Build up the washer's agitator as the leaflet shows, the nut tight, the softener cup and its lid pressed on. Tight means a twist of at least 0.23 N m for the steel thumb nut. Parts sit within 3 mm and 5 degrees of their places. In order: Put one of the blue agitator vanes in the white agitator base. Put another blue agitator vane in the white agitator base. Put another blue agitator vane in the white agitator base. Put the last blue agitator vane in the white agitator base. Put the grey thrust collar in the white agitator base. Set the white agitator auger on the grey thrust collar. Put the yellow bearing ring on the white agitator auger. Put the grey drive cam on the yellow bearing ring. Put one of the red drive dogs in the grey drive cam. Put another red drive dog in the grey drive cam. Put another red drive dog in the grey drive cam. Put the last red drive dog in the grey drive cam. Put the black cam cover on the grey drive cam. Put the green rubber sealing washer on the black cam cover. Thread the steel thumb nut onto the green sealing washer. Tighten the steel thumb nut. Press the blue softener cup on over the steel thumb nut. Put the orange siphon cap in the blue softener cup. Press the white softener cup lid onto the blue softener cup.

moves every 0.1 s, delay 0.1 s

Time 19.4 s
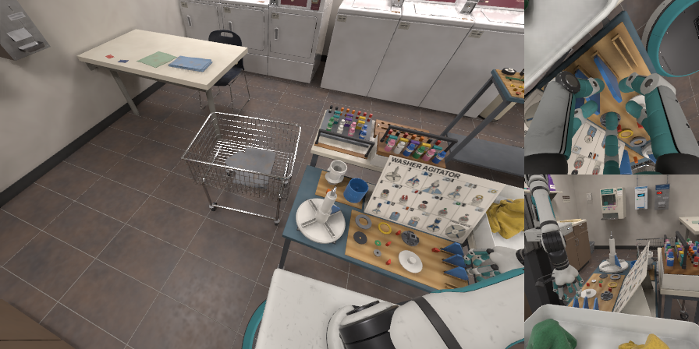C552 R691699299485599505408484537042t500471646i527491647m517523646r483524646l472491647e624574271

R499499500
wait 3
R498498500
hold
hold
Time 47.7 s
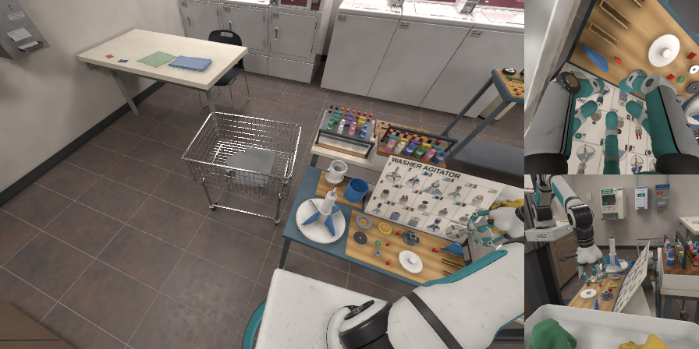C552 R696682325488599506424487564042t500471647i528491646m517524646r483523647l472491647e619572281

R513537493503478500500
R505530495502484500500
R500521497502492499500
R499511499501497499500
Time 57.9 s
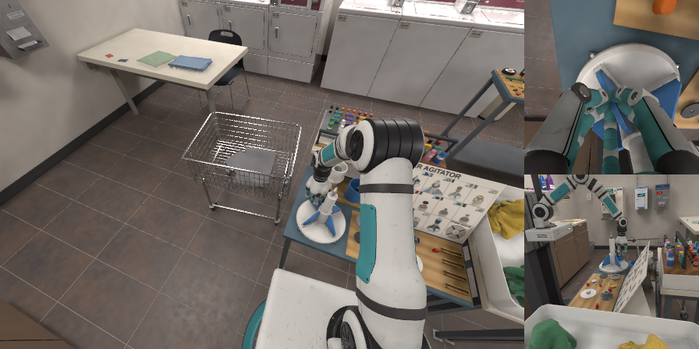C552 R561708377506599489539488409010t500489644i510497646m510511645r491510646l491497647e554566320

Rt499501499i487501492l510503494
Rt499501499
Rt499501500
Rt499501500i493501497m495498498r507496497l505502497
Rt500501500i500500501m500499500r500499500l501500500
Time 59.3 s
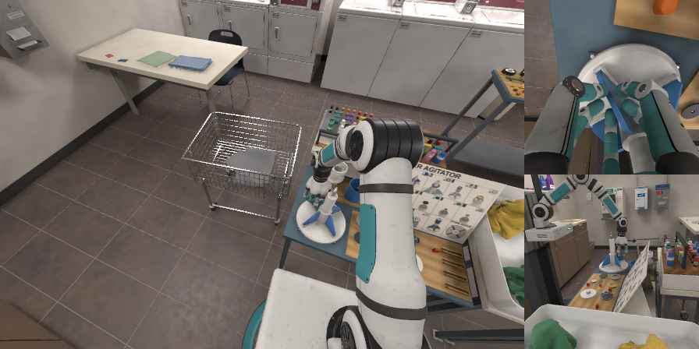C552 R561708377506599489539488409031t500477645i521493646m515520646r486518646l480493646e554567320

Rm499499501r500500501
R500493499
R500482499m499499500
R501475500t500496500i504499500m502502500r498503500l496499501
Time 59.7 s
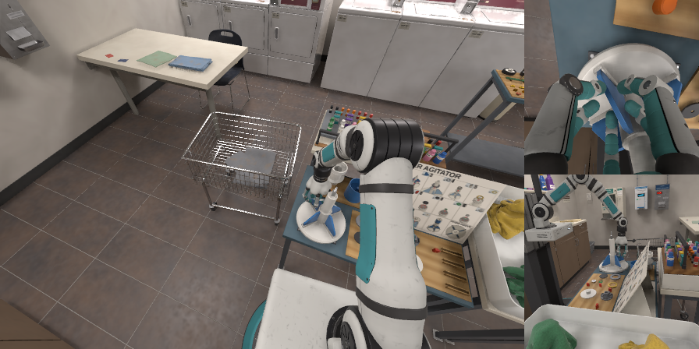C552 R561706377506599489539488409036t500474646i525492647m516522647r485521647l476492646e554564318

R501474503t500492500i507498500m504505500r496506500l493498501
R501475511t500490500i509497500m506508500r494508500l490497500
R502474523500499500500t500489500i511496500m506509500r493509500l489497500
R507475526500498501500t500489500i511496500m507510500r493509500l489497500
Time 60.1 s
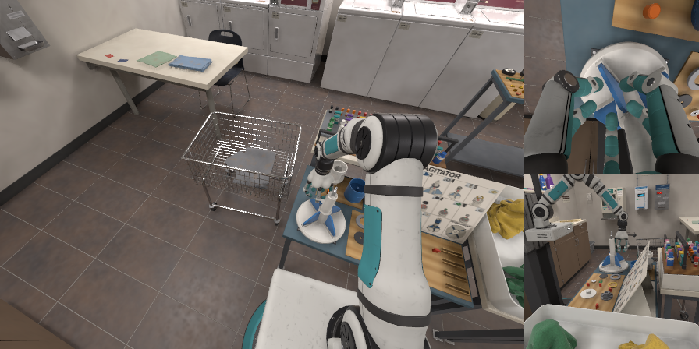C552 R561696380506599490539488409048t500467646i530490646m519526647r481526647l470490647e554561316

R515478522500498501500t500489500i511496500m507510500r493509500l489496500
R524482513501498500500t500489500i511496500m507510500r493510500l489496500
R530487504501497500500t500491500i509497500m506508500r494508500l491497500
R537494494501496501500t500495500
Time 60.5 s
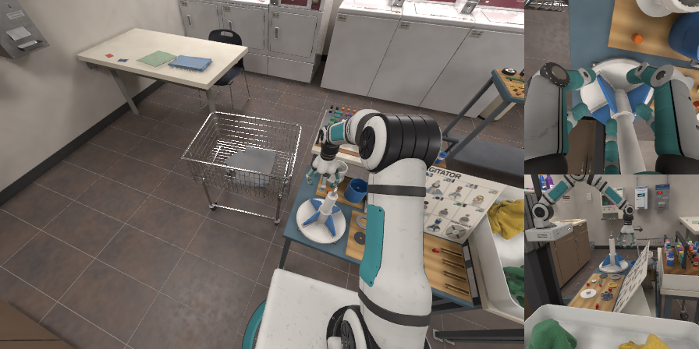C552 R567687389506599490542488410077t500453647i544486647m527537647r473537647l457486647e557561315

R543501484501495501500
R544506477501494501500
R543509474501493501500l499500500
R541511471501492501500
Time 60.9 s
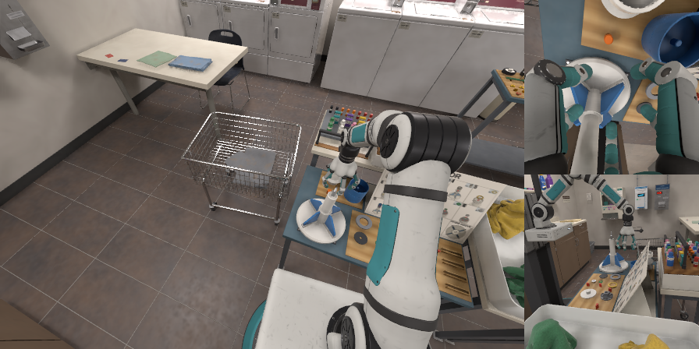C552 R585687384505600492549490413088t500448647i549484647m531542647r469542647l451484647e565559313

R539514469502491502500
R536517467502490502500
R534519467502489501500
R531522468502488501500
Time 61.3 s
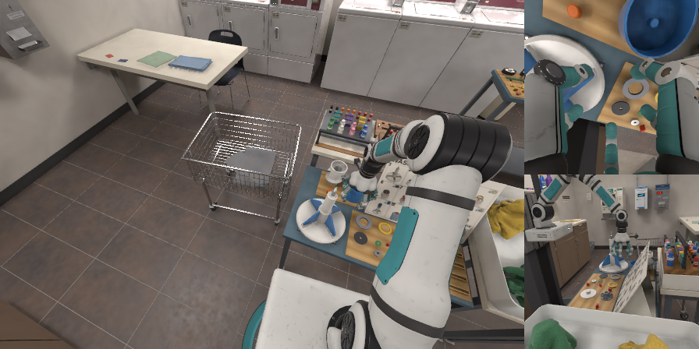C552 R602694371503600495561494421088t500448647i549484647m531542647r469542647l451484647e575558308

R529527470502487502500
R524529476502487502500
R517529485502489501500
R509526492502492500500
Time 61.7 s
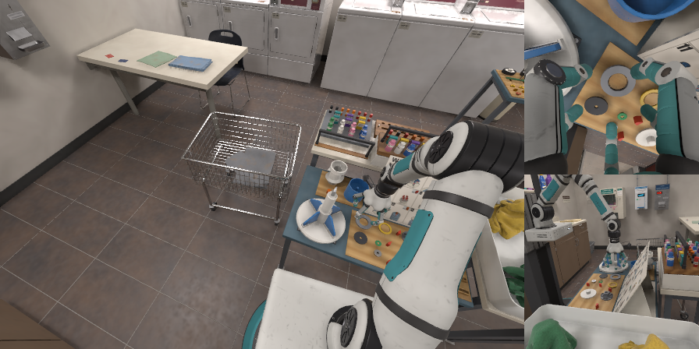C552 R614705359500600498575499434088t500448647i549484647m531542647r469542647l451484647e585561307

R503518496501496500500
R501509498
R500503499
R500500500
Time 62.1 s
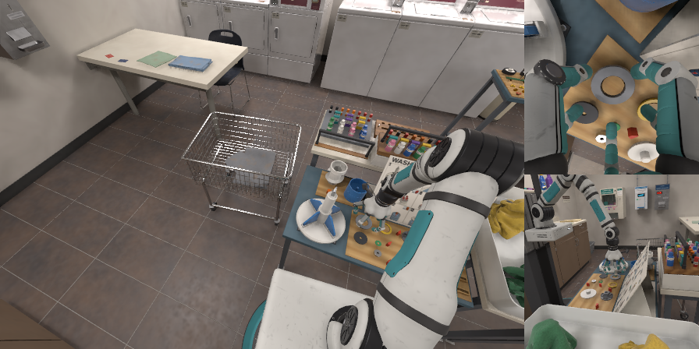C552 R617714357500600500580500440088t500448647i549484647m531542647r469542647l451484647e588566309

hold
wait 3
R499499499
hold
hold
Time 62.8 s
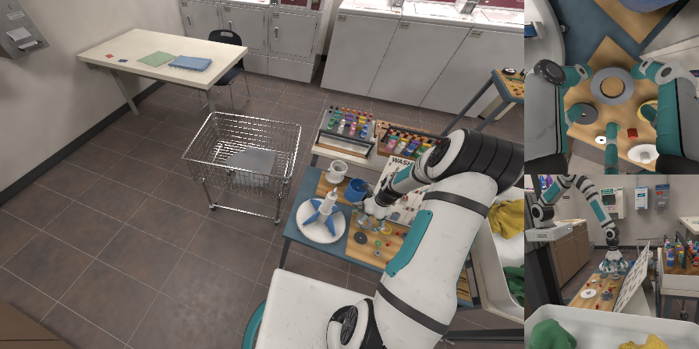C552 R617715357500600500580500440088t500448647i549484647m531542647r469542647l451484647e588566309

hold
R501507500501499500500
R501514501
R501516500
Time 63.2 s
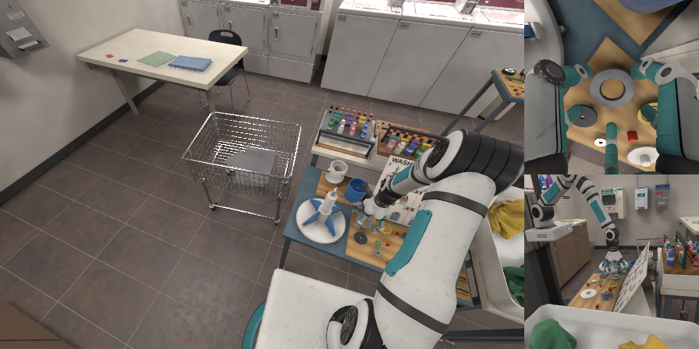C552 R617717357500600500580500440088t500448647i549484647m531542647r469542647l451484647e589567310

R500514500
R500510499
R501507499
hold
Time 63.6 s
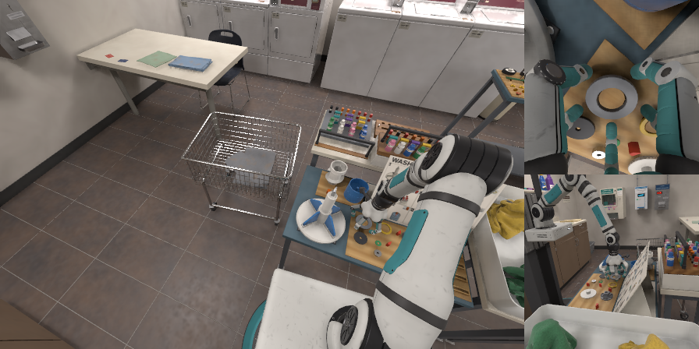C552 R617723357500600500580500440088t500448647i549484647m531542647r469542647l451484647e591573313

hold
Rt500502500i498501500m499498500r501499500l502501500
Rt500505500i495502500m497495500r503496500l505502500
Rt500508500i492503500m495493500r505493500l508503500
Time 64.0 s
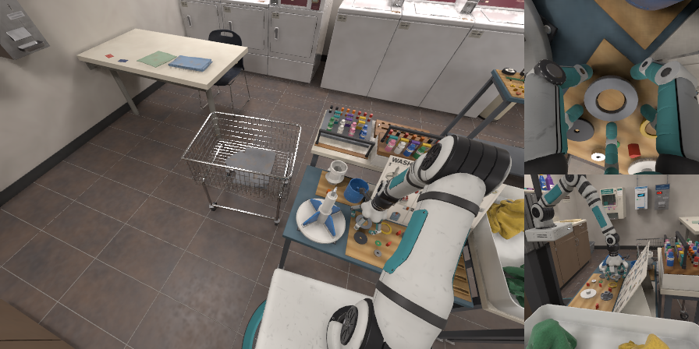C552 R617723357500600501580500440086t500449647i548484647m530542647r470542647l452485647e591573313

Rt500505500i495502500m496496500r503496500l505501500
Rt500505500i495502500m496495500r503496500l505501500
Rt500502499m498497499r502498499l503501499
Rt500506499i492502498m495493498r505493498l508503498
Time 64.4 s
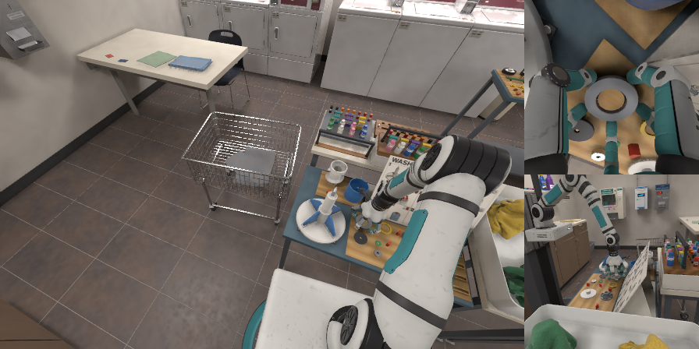C552 R617723357500600501580500440072t500456647i542487647m525535647r474536647l458486647e591573313

Rt500509497i487504496m492489496r508489496l513504496
Rt500511497i485505495m491487495r509488496l516505495
hold
Rt500509498
hold
Rl514505496
R500498499t500508498i488505497m493489497r507490497l513505497
R500489499t500507498m493490497r506490497l512504497
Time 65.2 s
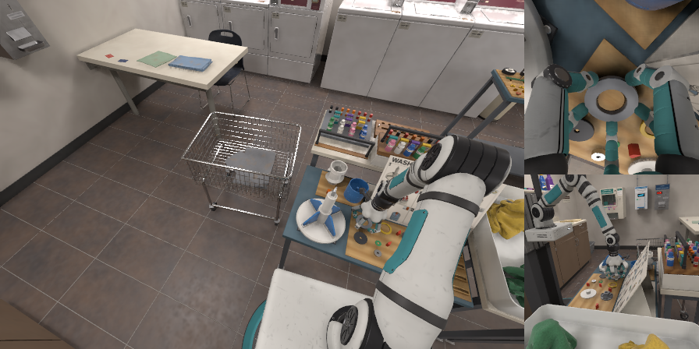C552 R617723357500600501580500440066t500459646i539487646m524533646r476533646l460487646e591573313

R498478500i489504497r506491497
R494467500500498500500t500506498i490504497m494491497l511504497
R488460499500495500500r505492498
R483455499500494500500l510504497
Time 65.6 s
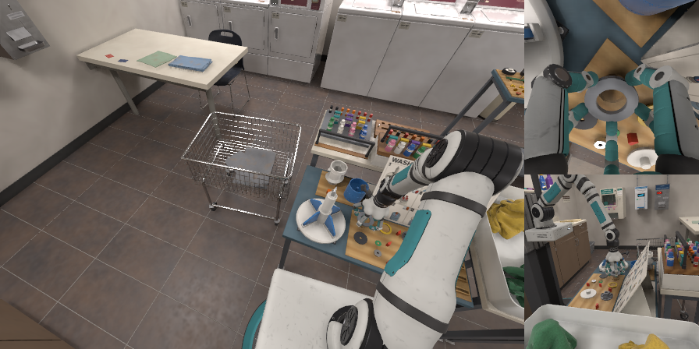C552 R616715357500600501581500441066t500459646i540487646m524533646r476533646l460487646e588566309

R480453500499495500500l511504497
R478452501499495500500
R479451501500495501500t500507498i489504497m494490497r506491497
R480451500500495501500
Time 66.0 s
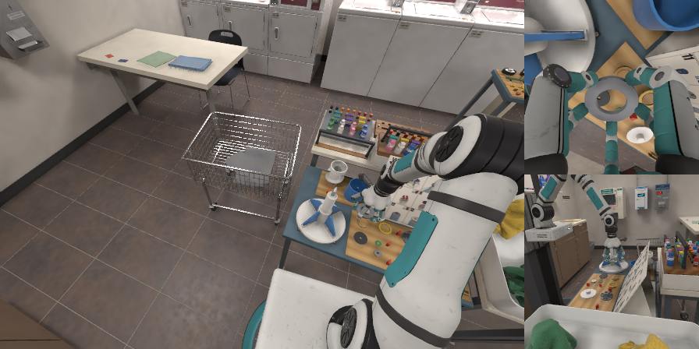C552 R607694358501600501586500449066t500459646i540487646m524533646r476534646l460487646e578552301

R481452500499496500500
R480452500499496500500
R479451501500496501500
R476453502500496501500
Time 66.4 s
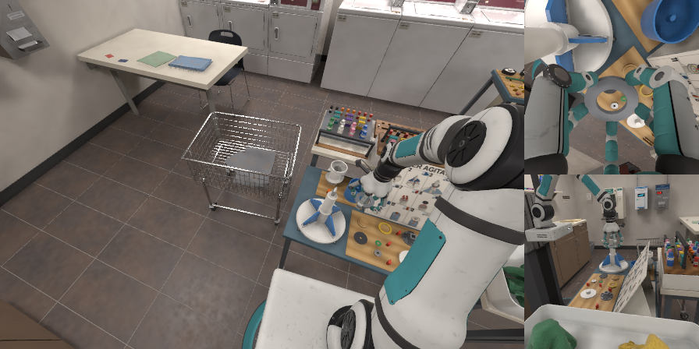C552 R597670358501600501590500455066t500459646i540487646m524533646r476534646l460487646e567539286

R474456503499497501500
R469464503499497500500
R465474502500497500500
R461488501500498501500
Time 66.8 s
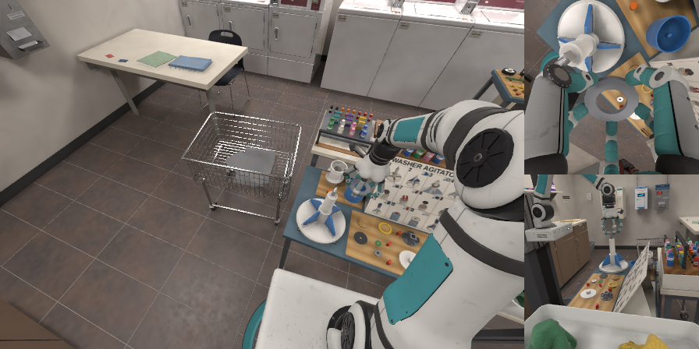C552 R584652360501600500592499460066t500459646i540487646m524533646r476533646l460487646e559534277

R461499501500499501500
R470507501500499501500
R480512501500499501500
R491521500
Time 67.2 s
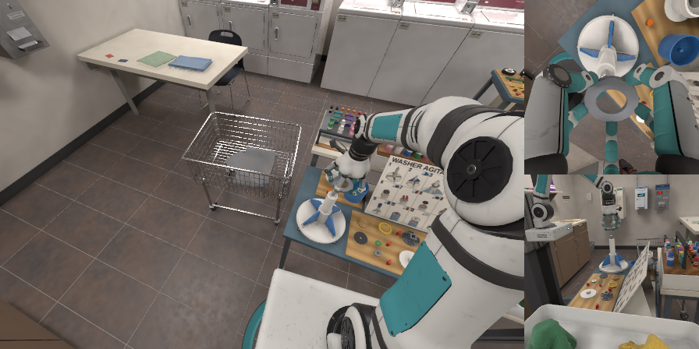C552 R570652361500600500592500462066t500459646i540487646m524533646r476533646l460487646e556533277

R498527499
R501528498i490505497
R501525498
R501519498
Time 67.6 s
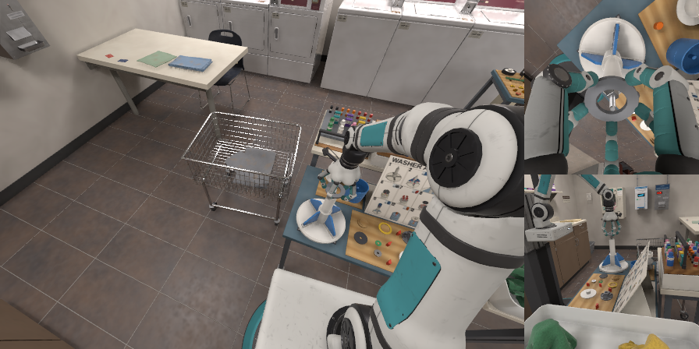C552 R567663361500600500593500462066t500459646i540487646m524533646r476533646l460487646e557536283

R501514499
R501513499
R501515499
R501515499
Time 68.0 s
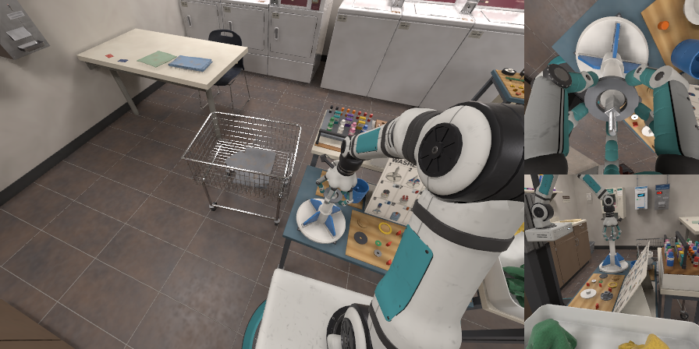C552 R568672361500600500593500462066t500459646i540487646m524533646r476533646l460487646e557539289

R500513499
R500507498
hold
Rl511505496
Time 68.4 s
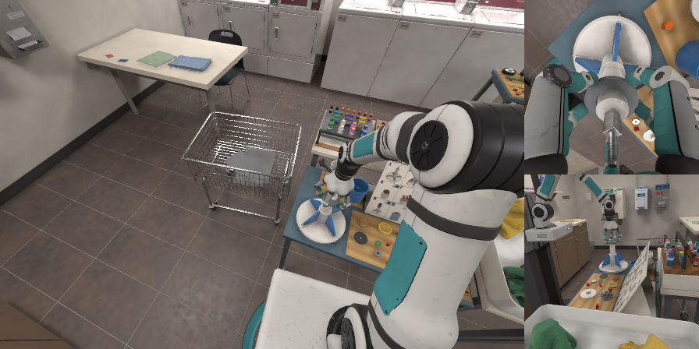C552 R568677361500600500593500462066t500459646i540487646m524533646r476533646l460487646e558540291

hold
R500499499500500499500
R499499499499500496500
R499499499497500492500
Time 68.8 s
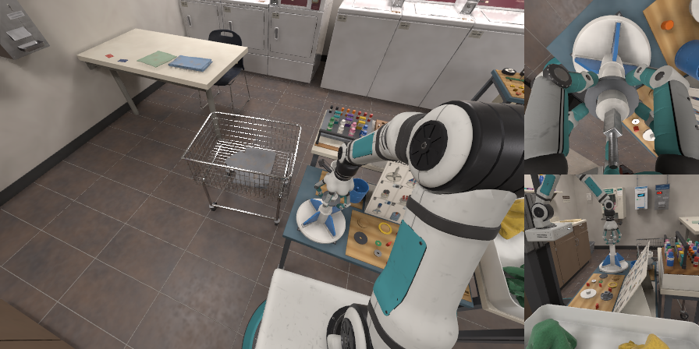C552 R567677361501600500593499462066t500459646i540487646m524533646r476534646l461487646e558540291

R498500500495500490500
R498500500495500489500
R498499500496500491500
R498498500497500492500i489505497m493489496r505489497l511504497
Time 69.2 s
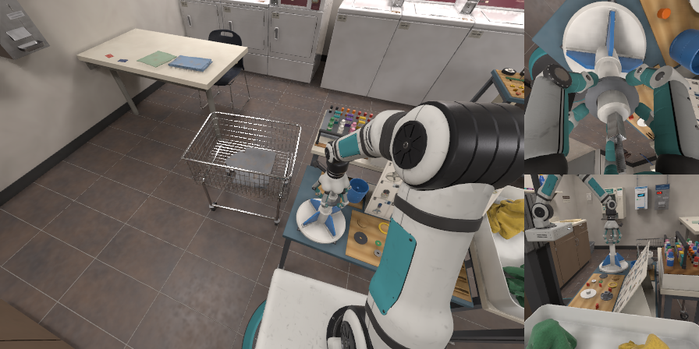C552 R567677361517598493591481463066t500460645i540488646m525534647r476534646l461488646e553542295

R499498499498500493500
R499499499498499493500
R499499500497500493500
R498499500497500493500
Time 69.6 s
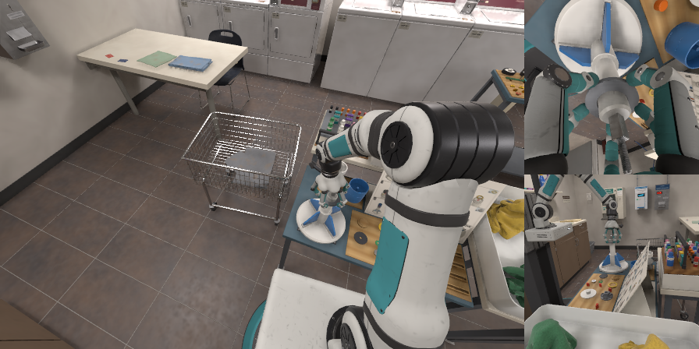C552 R567677361526596490589472464067t500460645i540488646m525534647r475534646l461488646e551543296

R499500499497500493500
R500500499497500493500t500504499i491503497m496494498r504495498l509503497
R500500499498500493500t500502500i492502498m497496499r503497499l508502498
R500500499498500493500i493501499r503498499l507501499
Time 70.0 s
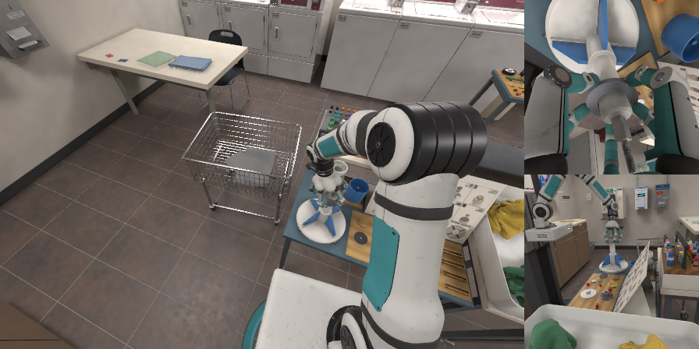C552 R567677361535592486586462465061t500461645i540489646m523531646r477531645l461489646e549545299

R500500499497500493500t500501500i494500499m498497499r502498499l506501499
R500501499497500493500i495500499m498498499r501499499l505500499
R500501499497500493500t500499500i496500499r499501500l503500499
R500501499498500493500t500498501i497500499m502502501r498503501l502500500
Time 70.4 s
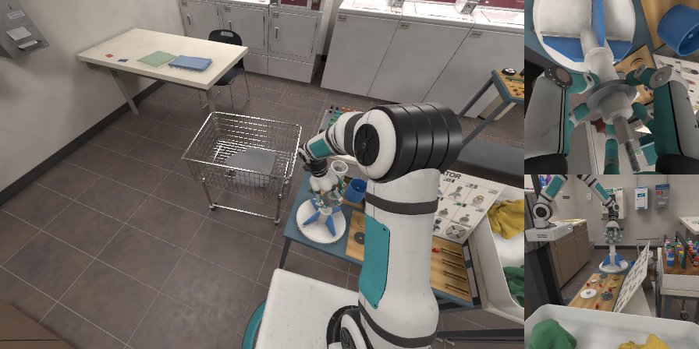C552 R566678361546587481580450467058t500461645i540488646m521529645r478530645l461488646e545549304

R500503499498500493500t500497501i498500500m502503501r498503501l501500500
R499506499497500494500t500498501i499500501m503504502r498503502l500500501
R501499499500500500500m502503501
R502495499502500503500
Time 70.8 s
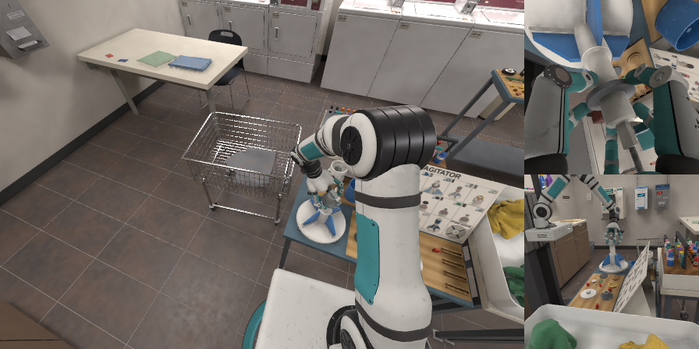C552 R566679361552582479577443469065t500459646i540487647m523532646r476533646l460487647e543552307

Ri498501499
R500499499i500500499
hold
hold
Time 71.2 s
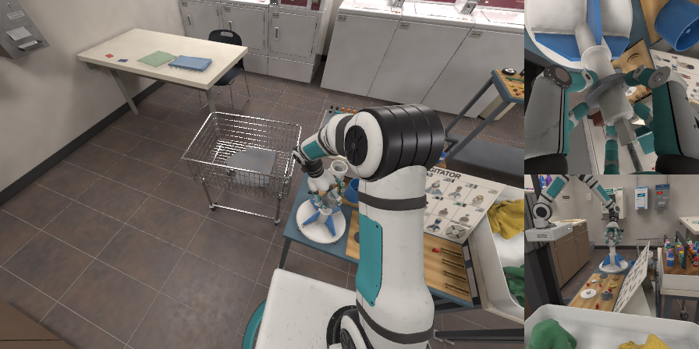C552 R566678362550584480578446468067t500458647i539487646m524533647r476534647l460487647e544550305

R501502499499500499500
R501507499498500497500
R501515499499500497500
R501522499
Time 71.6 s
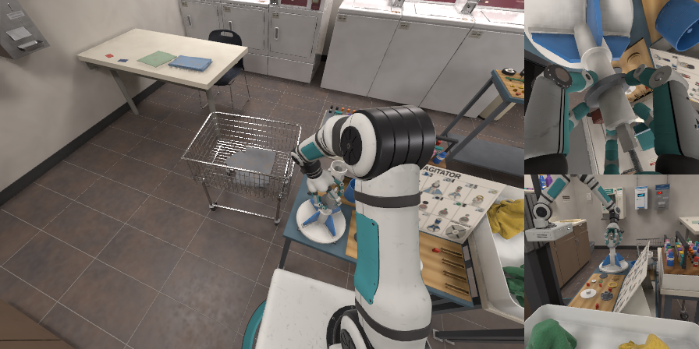C552 R566682362553582479576443469067t500458647i539487646m524533647r476534647l460487647e543554308

R501524499
R501524499l501500499
R501521499
R501515498
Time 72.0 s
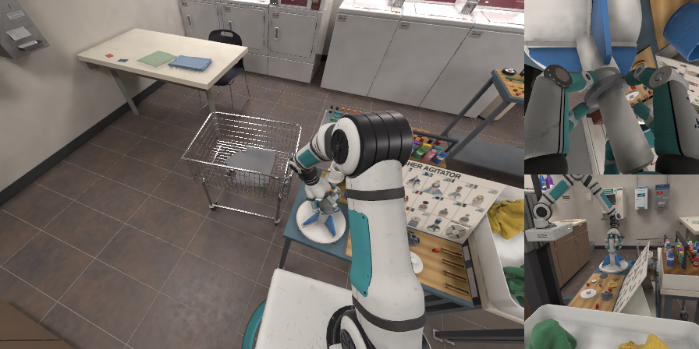C552 R567692362553582478576443469067t500458647i539487646m524533647r476534647l460487647e542558313

R501510499
R500508499
R500505499l501501500
hold
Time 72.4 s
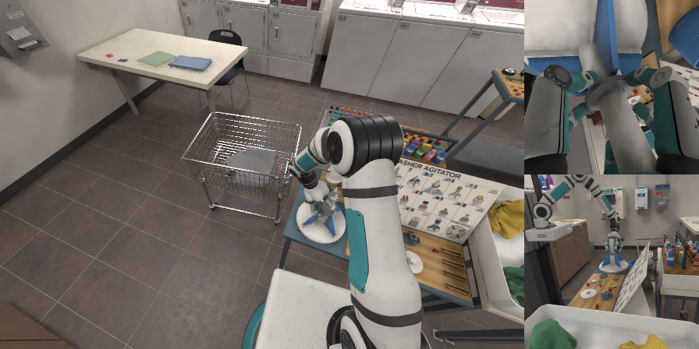C552 R566696362553582479576443469067t500458647i540489646m524533647r476534647l460487646e542562316

Ri499498501
hold
Rl502500500
hold
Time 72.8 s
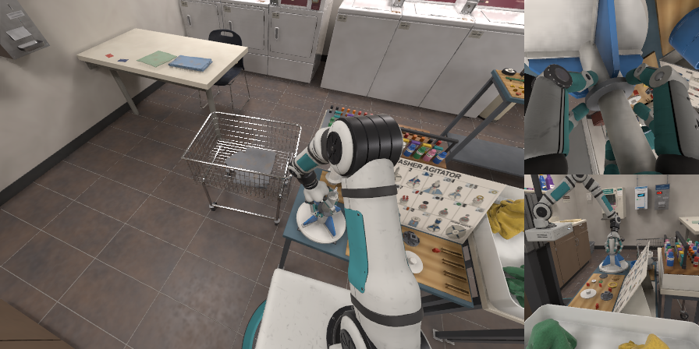C552 R566697362553582479576443469067t500458647i541486647m524533647r476534647l460487647e542562316

Ri497500500
R502499498i497501500l502501500
hold
Ri497501499
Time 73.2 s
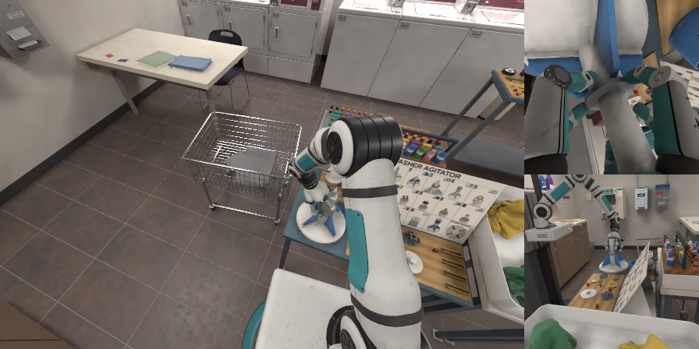C552 R567697362553582479576443469067t500458647i541486647m524533647r476534647l460487647e542562316

Ri496502499l503501500
hold
Rt500498500i499501499m502502500r499502500l500501499
Rt500494500i503500499m504505500r496505500l496500499
Rt500491500i507498499m505507500r495507500l492499499
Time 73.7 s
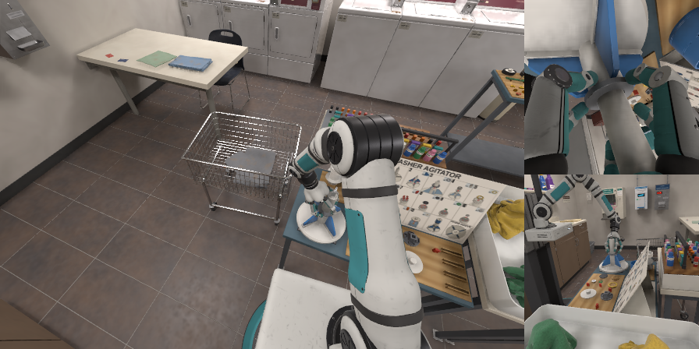C552 R567697361553582479576443469069t500457647i541486647m525534647r475534647l460486647e542562316

Rt500490500i512497499m506509500r494509500l487497500
Rt500489500i512496500m506509500r493509500l488496500
Rt500489500i512496500m507509500r493509500l489496500
Rt500492500m505507500r495507500l492497500
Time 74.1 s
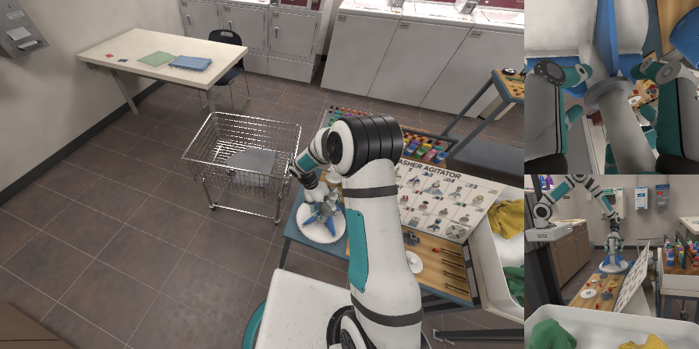C552 R567697361553582479576443469094t500444647i553483646m532544647r468544647l447483646e542562316

hold
Rl498499500
hold
R499497500
R492490502
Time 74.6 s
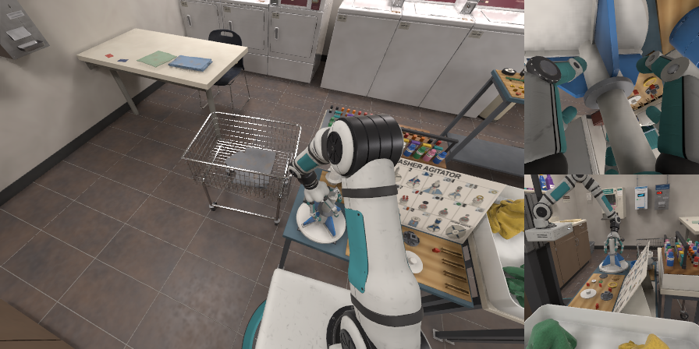C552 R567697361553582479576443469106t500439647i558481646m536550647r464550647l441481647e542562316

R485482505
R481478507
R479477508t500502500i497501501m499498500r501498500l502501500
R479476509500500501500t500501500i498501501m500499500r500500499l501500500
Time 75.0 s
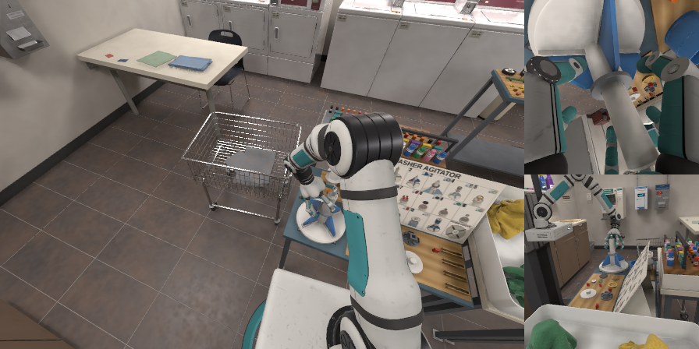C552 R561690364553582479576443469107t500438647i558481646m536550647r464550647l441481647e539560313

R480475512500499503500t500505500i493502500m496495500r503495500l507502500
R484476520500499504500t500502500i498501500m499499500r501499500l502501500
R491477529501498506500i498501500m499499500r501498500l502501500
R503480537502498507500t500501500i501500500
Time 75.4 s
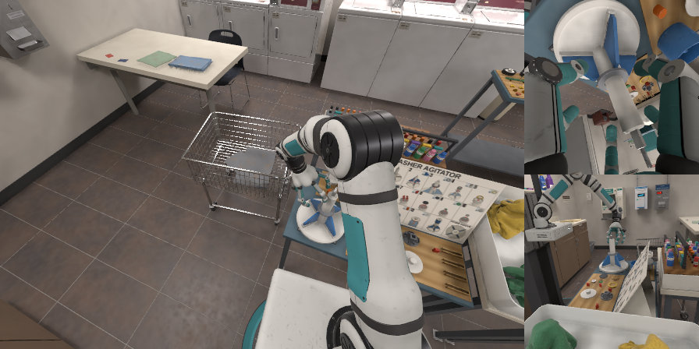C552 R552680371550584480578446470100t500442647i554483647m534547647r466547647l445482647e537557311

R515484541502498508500m500499500
R527490540502497510500
R536496537503497511500
R541501533504497511500
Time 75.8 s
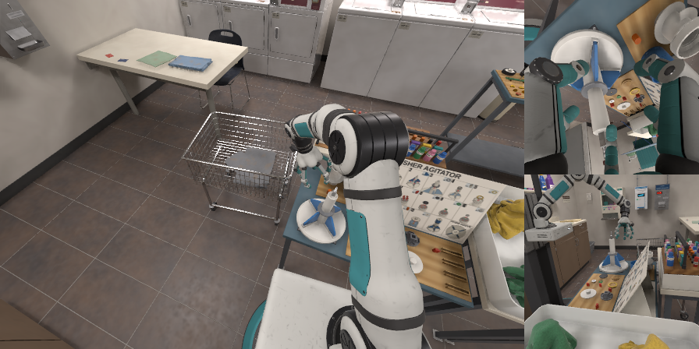C552 R557673388540590483586457472099t500443647i554483647m534546647r466546647l445482647e543560314

R542505531504496511500
R543508529504495512500
R543510528505495512500
R543514527505495513500
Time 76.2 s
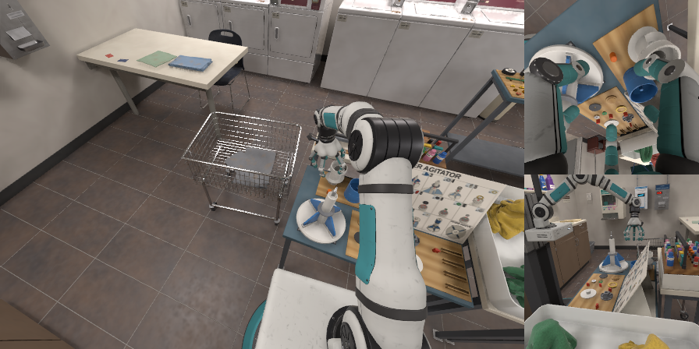C552 R577676405522597491594477476099t500443647i554483647m534546647r466546647l445482647e559569321

R540517525505495513500
R533517522505496512500
R524515517505497509500
R514512509503498505500
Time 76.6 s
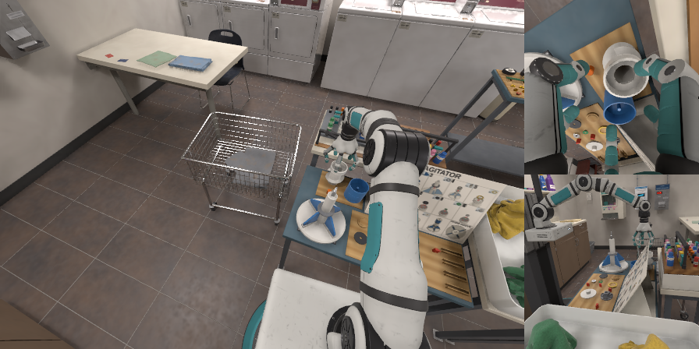C552 R591683415505600497598495481099t500443647i554483647m534546647r466546647l445482647e568580325

R505509502502499502500
R501505499
hold
R500499499
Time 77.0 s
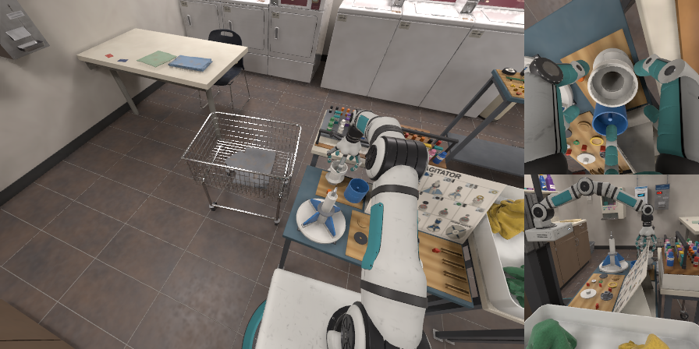C552 R595688418500600500599500483099t500443647i554483647m534546647r466546647l445482647e571585327

hold
R501501499
R500508500
R500515501
R500517501500500501500
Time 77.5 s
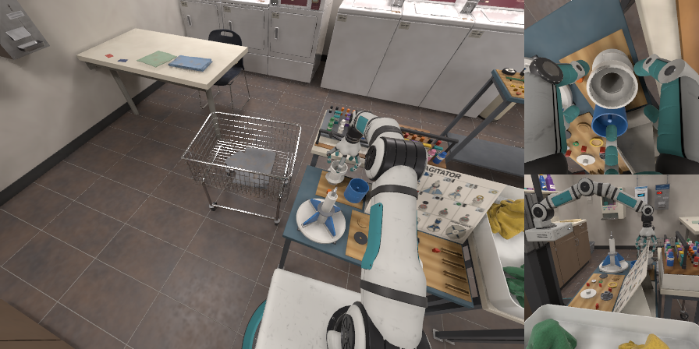C552 R594690418500600500599500483099t500443647i554483647m534546647r466546647l445482647e572588328

R500516500
R500512499
R500507499
R501503499
